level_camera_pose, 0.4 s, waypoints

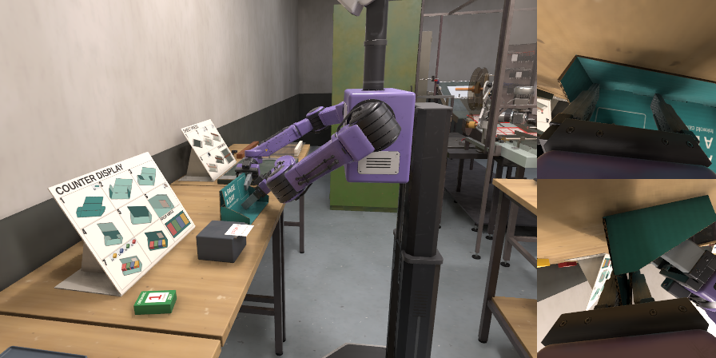R -117 414 1387, -20 37 -91, 98 1 -21, 22. L -88 470 1362, -70 69 19, -26 0 -97, 91. Base. Camera 1374, -1 27 96, 100 3 0
R471604597480537409598501479022 L478618590430569519474500403091 B500500500

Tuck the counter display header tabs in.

R472605596480537409597496477012 L474619590429568517477500403090
